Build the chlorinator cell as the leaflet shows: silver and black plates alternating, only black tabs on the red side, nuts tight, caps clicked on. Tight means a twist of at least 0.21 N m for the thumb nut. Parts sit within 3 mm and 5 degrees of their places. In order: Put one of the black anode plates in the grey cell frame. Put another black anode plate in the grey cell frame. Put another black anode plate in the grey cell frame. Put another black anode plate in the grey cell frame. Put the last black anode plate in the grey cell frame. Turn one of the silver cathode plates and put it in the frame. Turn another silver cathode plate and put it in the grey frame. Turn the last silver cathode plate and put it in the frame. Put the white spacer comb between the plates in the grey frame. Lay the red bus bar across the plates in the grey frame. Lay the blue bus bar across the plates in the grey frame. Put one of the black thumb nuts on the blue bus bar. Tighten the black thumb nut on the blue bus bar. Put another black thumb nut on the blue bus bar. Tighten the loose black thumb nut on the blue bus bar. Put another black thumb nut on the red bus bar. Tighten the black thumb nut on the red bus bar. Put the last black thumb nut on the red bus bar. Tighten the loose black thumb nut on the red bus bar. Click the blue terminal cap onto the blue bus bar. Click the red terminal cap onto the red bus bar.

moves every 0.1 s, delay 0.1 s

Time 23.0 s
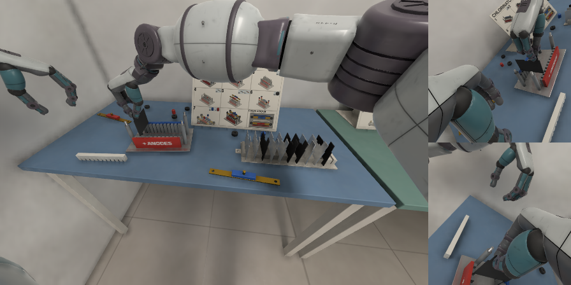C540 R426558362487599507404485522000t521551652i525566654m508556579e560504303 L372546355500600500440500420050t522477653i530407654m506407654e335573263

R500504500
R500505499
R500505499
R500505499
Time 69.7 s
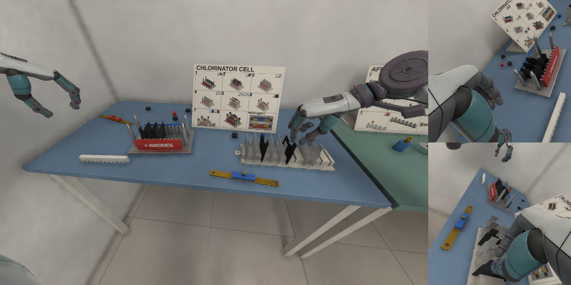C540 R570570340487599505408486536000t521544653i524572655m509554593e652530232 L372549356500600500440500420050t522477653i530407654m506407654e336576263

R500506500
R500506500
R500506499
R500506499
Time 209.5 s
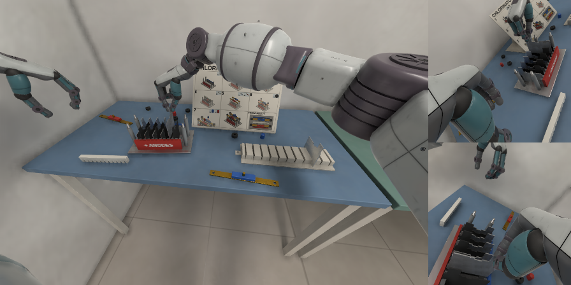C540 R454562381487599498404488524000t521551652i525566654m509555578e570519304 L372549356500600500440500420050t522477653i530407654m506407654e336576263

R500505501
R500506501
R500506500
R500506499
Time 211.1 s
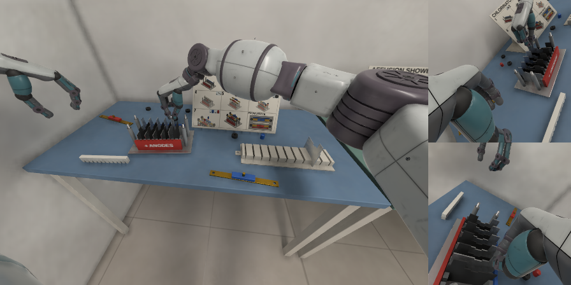C540 R454572382487599498404488524000t521551652i525566654m509555578e571525304 L372550356500600500440500420050t522477653i530407654m506407654e336577263

R500506500
R500505501
R500505501
R500504500
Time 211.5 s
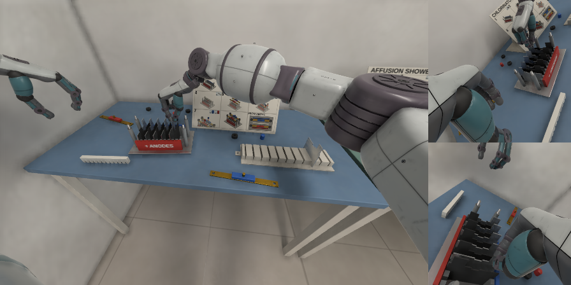C540 R454574382487599498404488524000t521551652i525566654m509555578e571526305 L372550356500600500440500420050t522477653i530407654m506407654e336577263

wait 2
R500500500
hold
Rt505516494i502484493
Rt500501500i500499500
R500500500t500499500i500501500
hold
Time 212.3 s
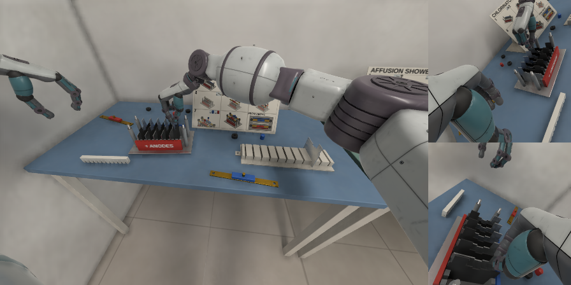C540 R454575382487599498404488524000t521550653i525567655m509555578e571527305 L372550356500600500440500420050t522477653i530407654m506407654e336577263

Rt501500499i501500499
Rt501499500i500500499
Rt501497500i500503500
Rt501497500
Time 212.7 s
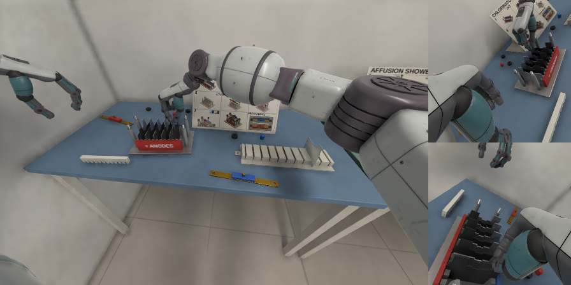C540 R454575382487599498404488524000t521548653i525568654m509555578e571527305 L372550356500600500440500420050t522477653i530407654m506407654e336577263

hold
Rm500500502
Rt500499500i500501500m500499509
Ri499501500m500499507
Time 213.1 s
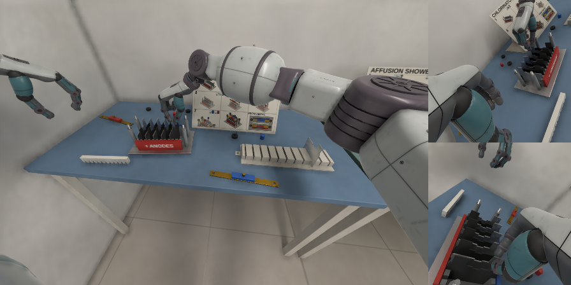C540 R454575382487599498404488524000t522545652i525571655m509555580e571527305 L372550356500600500440500420050t522477653i530407654m506407654e336577263

Rt500499501i499501500m500497507
R500495500t500497501i499503500m500500507
R500487500
R500475500
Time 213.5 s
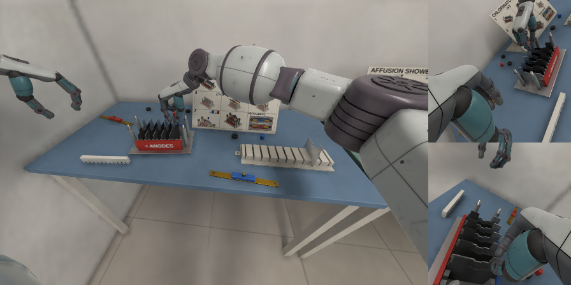C540 R454574382487599498404488524000t522543653i524573655m509553590e571527305 L372550356500600500440500420050t522477653i530407654m506407654e336577263

R502464500m500501502e499479499
R508462498500505500500
R517471494500511500500
R525484491500516499500
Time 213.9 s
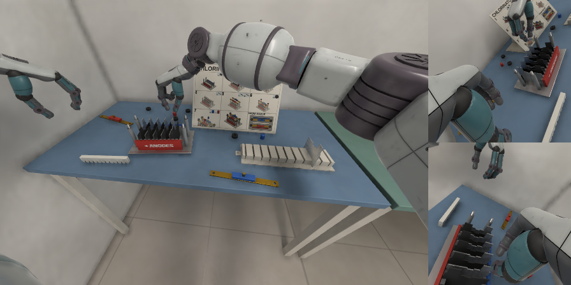C540 R456560381487599499405488529002t522542653i524574655m509555593e572519304 L372550356500600500440500420050t522477653i530407654m506407654e336576263

R527494490500518499500e535469482
R527499491500519500500 Le500499499
R527500491500519500500e530466479
R528504490500519500500
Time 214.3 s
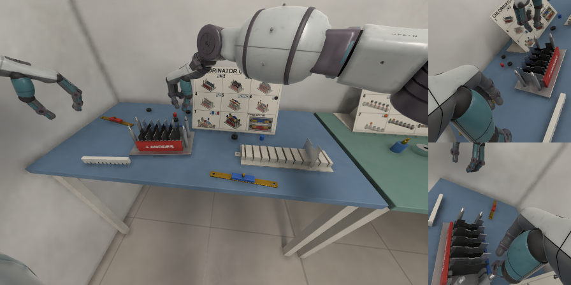C540 R467558378488599502415488552002t522542653i524574655m509555593e585508297 L372551357500600500440500420050t522477653i530407654m506407654e336576263

R527498491500518500500
R528500490500518500500e517462478
R529500490500519499500e514465478
R528499490500519499500e515477481
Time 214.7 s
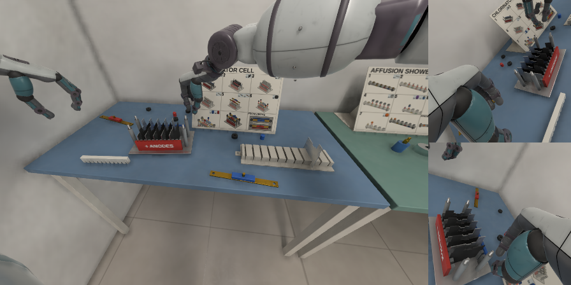C540 R479559374489599506432488573002t522542653i524574655m509555593e595494288 L372551357500600500440500420050t522477653i530407654m506407654e336577263

R527503490499519499500
R527500492500519499500
R527500491500519499500e512487486
R526499490500519499500e515500490
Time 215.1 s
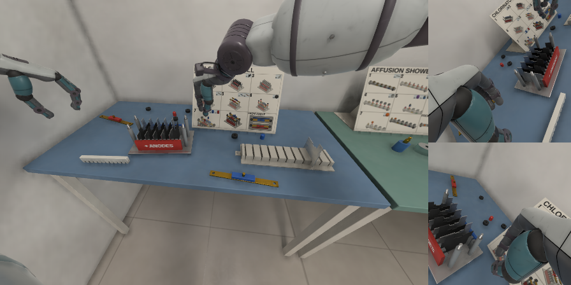C540 R490558370491599508454489588002t522542653i524574655m509555593e600484280 L372550356500600500440500420050t522477653i530407654m506407654e336576263

R527500491499519499500
R527502491499519499500
R527501491499519499500e510498491
R526500489500519499500e513507494
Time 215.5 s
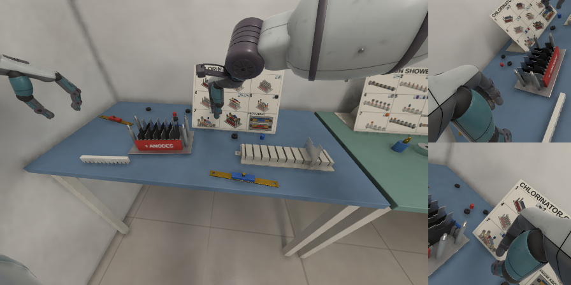C540 R502559366494599510480489597002t522542653i524574655m509555593e606483276 L372550356500600500440500420050t522477653i530407654m506407654e336576263

R527501489499519499500
R527500490499519499500
R527501491499519498500
R527500491499519498500
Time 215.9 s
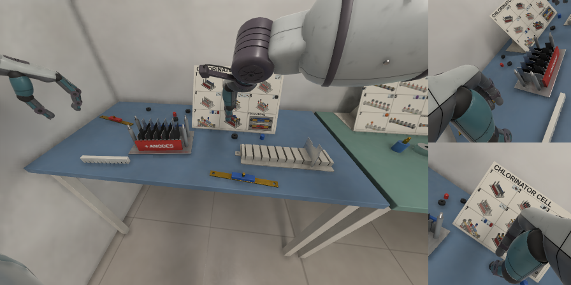C540 R513559362496599511506490599002t522542653i524574655m509555593e611484273 L372550356500600500440500420050t522477653i530407654m506407654e336577263

R527500492499519499500e504499496
R527500492499519499500e507508498
R527500492499519499500e507511500
R527501492498519499500
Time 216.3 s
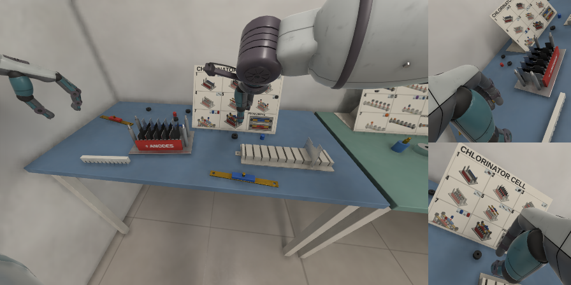C540 R524558359500599511533490594002t522542653i524574655m509555593e614484270 L372550356500600500440500420050t522477653i530407654m506407654e336576263

R526500491498519499500
R525501490498519499500e500494497
R526501491499518499500
R527502492499519499500
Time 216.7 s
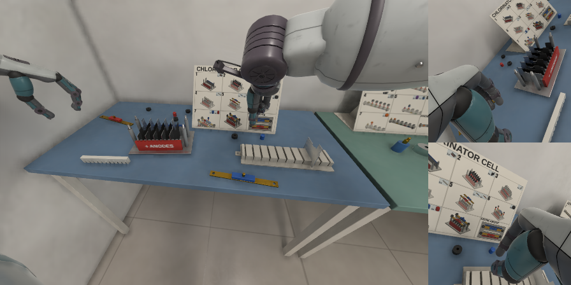C540 R535559355502600510556491582002t522542653i524574655m509555593e616486269 L372551356500600500440500420050t522477653i530407654m506407654e336577263

R528503491498519499500e500497497
R528502492498519499500
R528501492498519499500
R527500492498519499500e501497498
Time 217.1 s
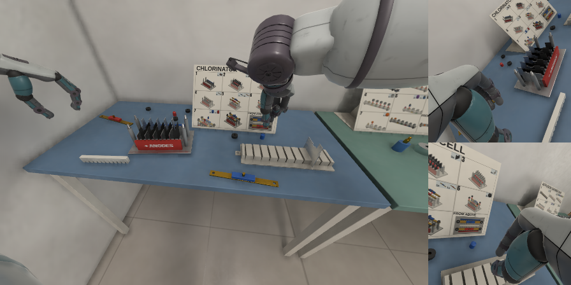C540 R547558352505600508576491564002t522542653i524574655m509555593e617484267 L372550356500600500440500420050t522477653i530407654m506407654e336576263

R527502491498519500500
R527502491498519500500
R527502491498519500500e500496497
R527500492498519499500e498490496
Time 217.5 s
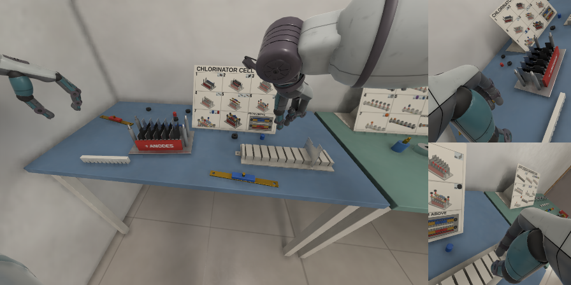C540 R559559348506600505591493542002t522542653i524574655m509555593e619484265 L372550356500600500440500420050t522477653i530407654m506407654e336577263

R526499492499519499500
R526500492499519500500e503499496
R528500492499519500500
R529499492498519500500
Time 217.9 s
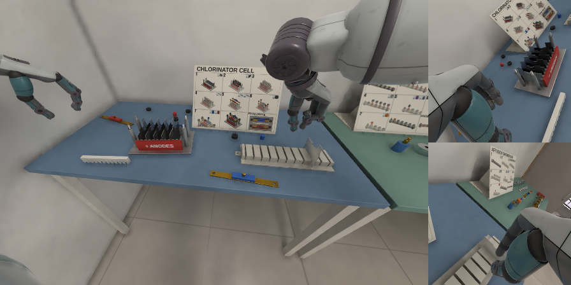C540 R570559345507600503598493516002t522542653i524574655m509555593e620482263 L372550356500600500440500420050t522477653i530407654m506407654e336576263

R528500492498519500500
R528501492499519500500e506502495
R528501491499519500500
R527505491499518500500
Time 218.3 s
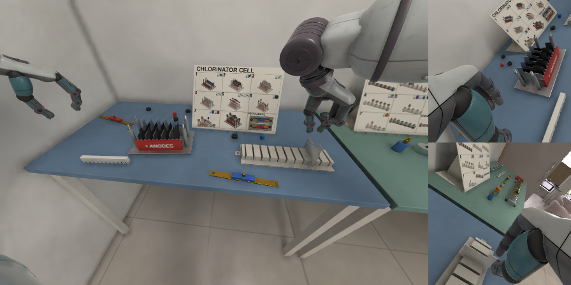C540 R582559341507600500599493489002t522542653i524574655m509555593e623484261 L372550356500600500440500420050t522477653i530407654m506407654e336577263

R525513491499517500500e506506497
R519519494499512500500e500497498
R508521497500506500500e495495502
R501516499
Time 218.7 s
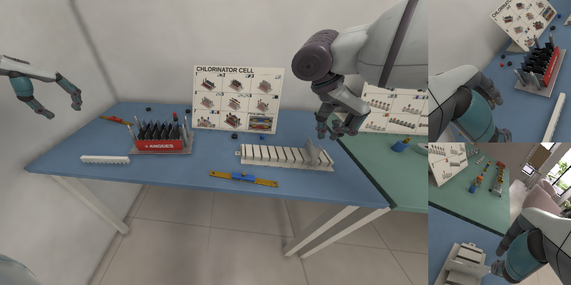C540 R590565338506600498595494469002t522542653i524574655m509555593e625485259 L372550356500600500440500420050t522477653i530407654m506407654e336577263

R499508500
hold
hold
hold
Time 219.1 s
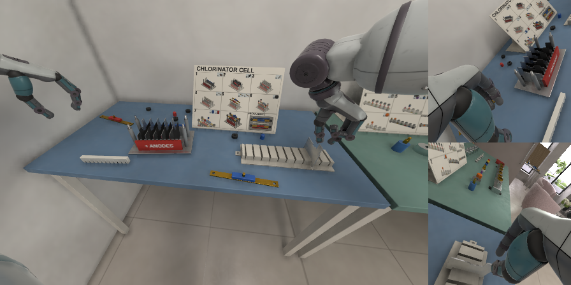C540 R590568338506600498595494468002t522542653i524574655m509555593e625485259 L372550356500600500440500420050t522477653i530407654m506407654e336576263

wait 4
R500502500
R500505501
R499506502
R499506502
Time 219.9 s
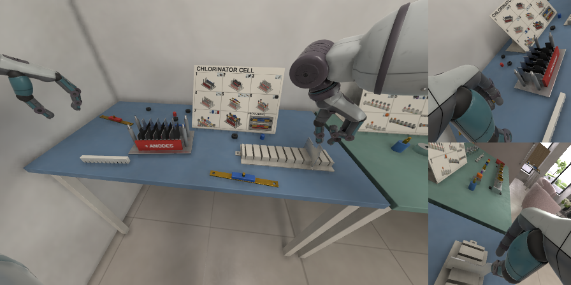C540 R590569338506600498595494468002t522542653i524574655m509555593e625485260 L372550356500600500440500420050t522477653i530407654m506407654e336576263

R499506501
R500506500499500499500
R500506500
R500506501
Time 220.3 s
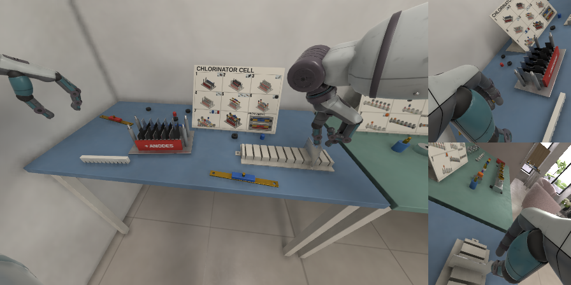C540 R590571338506600498595493468002t522542653i524574655m509555593e624487261 L372550356500600500440500420050t522477653i530407654m506407654e336576263

R500506501
R500505500
R500505500
R500505500
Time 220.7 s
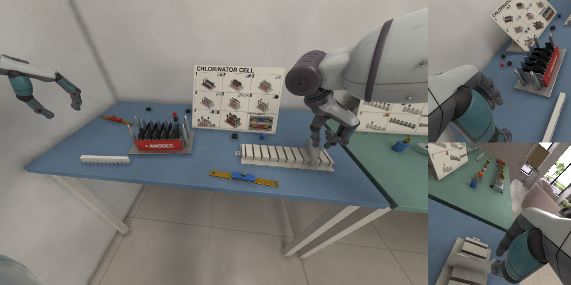C540 R590574338507600497595493468002t522542653i524574655m509555593e624488262 L372550356500600500440500420050t522477653i530407654m506407654e336576263

hold
hold
hold
R500500500t500502500i500499500
Rt500506500i501496500
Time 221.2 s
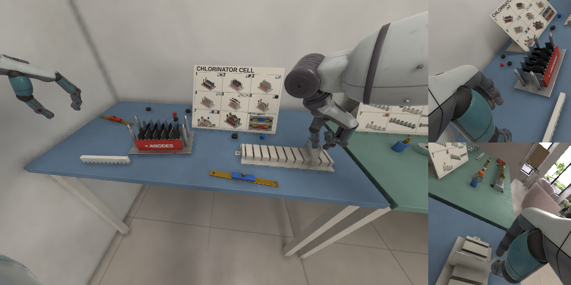C540 R590575338507600497595493468002t522542653i524574655m509555593e624489262 L372550356500600500440500420050t522477653i530407654m506407654e336576263

hold
Rt500505500i501496500
Rt500505499i500496500
Rt500504500i500496501
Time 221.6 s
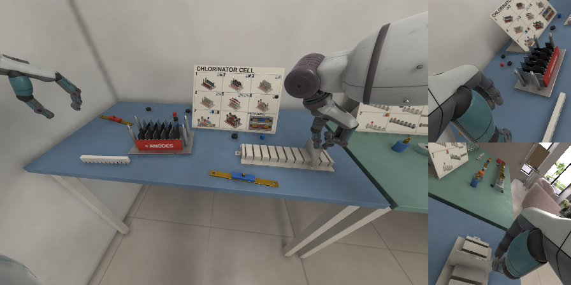C540 R590575338507600497595493468000t522548653i525570655m509555593e624489262 L372550356500600500440500420050t522477653i530407654m506407654e336576263

Rt500501500
Rt501511496i502489495m500500498
Rt502523490i504477488m500499496
Rt504532484i506469483
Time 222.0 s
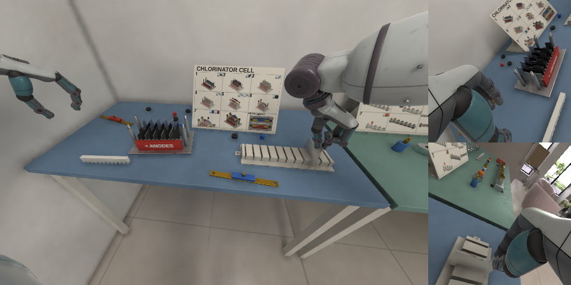C540 R590575338507600497595493468000t522550653i525567655m509555592e624489262 L372550356500600500440500420050t522477653i530407654m506407654e336576263

Rt504530486m500500496
Rm500500496
R499497500t504528487m500500496
R499494500m500500496e498494499
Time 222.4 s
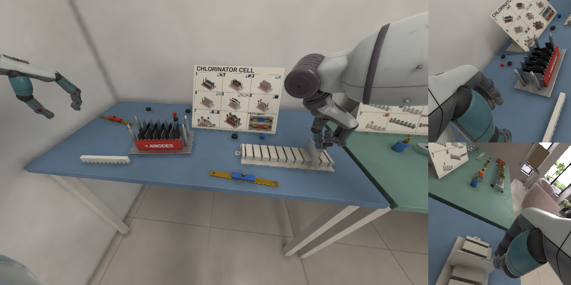C540 R590575338507600497595493468000t521553652i525568654m509554587e624489262 L372550356500600500440500420050t522477653i530407654m506407654e336576263

R499489501
R500486501m500500496
R500482500
R499479500m500500496
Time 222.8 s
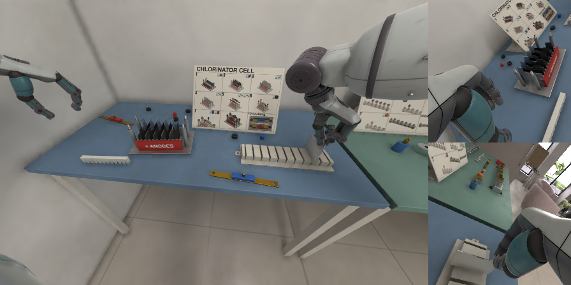C540 R590571339507600497595492468000t521553652i525568654m509554582e624487262 L372550356500600500440500420050t522477653i530407654m506407654e336577263

R499470500e497485493
R499462499m500501498
R499456499
R498458500500498500500e495481491
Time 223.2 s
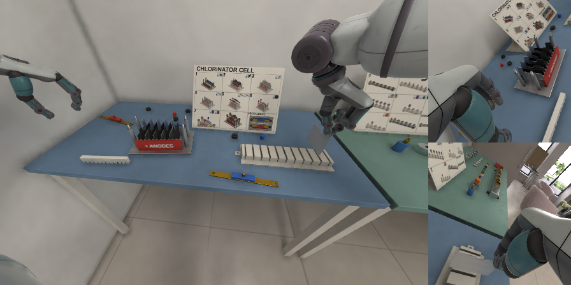C540 R590557338507600497595493468000t521553652i525568654m509555579e623481259 L372550356500600500440500420050t522477653i530407654m506407654e336576263

R491467504500493500500
R482477506500486500500
R475489507500482499500
R474494508500481499500
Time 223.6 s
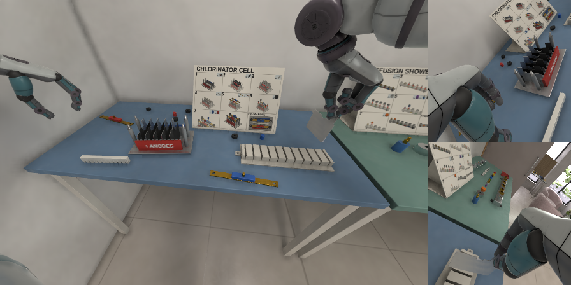C540 R585545340507600498598493481000t521553652i525568654m509555579e621475256 L372550356500600500440500420050t522477653i530407654m506407654e336576263

R473499508500481500500e493494502
R474499508501481500500
R473499508501480500500
R473499508501480500500
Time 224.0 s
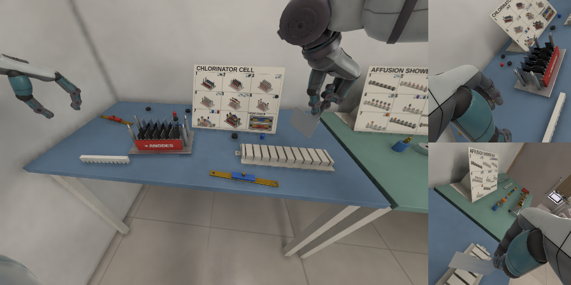C540 R574544343508600501599492508000t521553652i525568654m509555579e618472257 L372550356500600500440500420050t522477653i530407654m506407654e336576263

R474499508501481501500
R474499509501481501500e497497501
R473498509501481500500
R473498509501481500500
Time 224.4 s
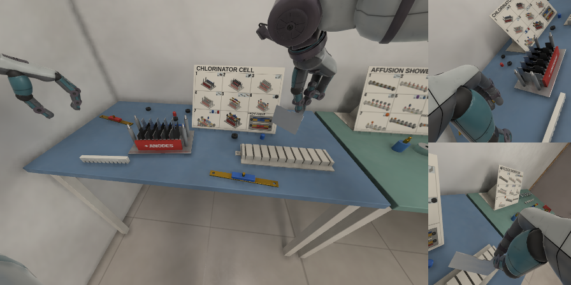C540 R563543347508600503593491536000t521553652i525568654m509555579e616471259 L372550356500600500440500420050t522477653i530407654m506407654e336576263

R473499509501480501500e504511505
R473500508501480501500e508518507
R475501508501481501500
R475500508501481501500e507518507
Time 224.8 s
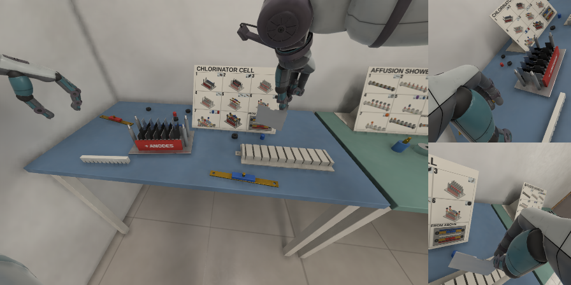C540 R551543351507600506580491560000t521553652i525568654m509555579e616475261 L372550356500600500440500420050t522477653i530407654m506407654e336577263

R474500507501480501500t506528487m500501500e508523508
R474500507501480501500
R474500509501481501500
R474498510501481501500
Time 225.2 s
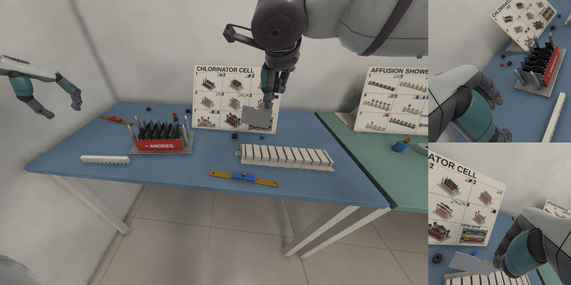C540 R541543354505600508560490579000t522553652i525568654m509556579e618482264 L372550356500600500440500420050t522477653i530407654m506407654e336576263

R474500510501481501500
R475500511501481501500
R474499510501481502500e500507504
R474499509500480502500
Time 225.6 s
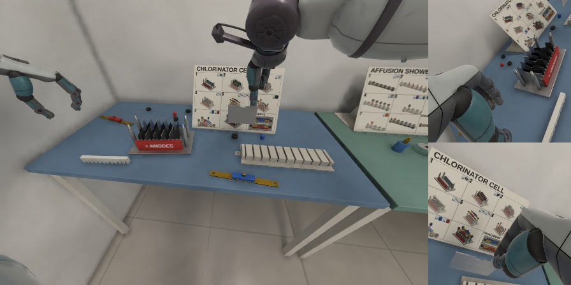C540 R530543359503599510537490592000t522553652i525568654m509556579e618485267 L372550356500600500440500420050t522477653i530407654m506407654e336576263

R473498507501480501500
R474499507501481501500
R475499508501481502500e499509506
R476500509500480502500
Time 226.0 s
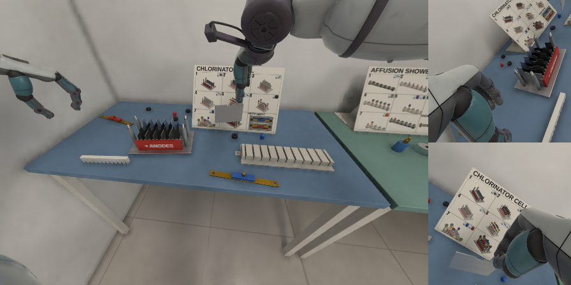C540 R519542362500599511510490599000t522553652i525568654m509556579e617488270 L372550356500600500440500420050t522477653i530407654m506407654e336576263

R475499510500480502500
R474500510500481502500
R474500510500481502500e494511511
R474500509501481501500
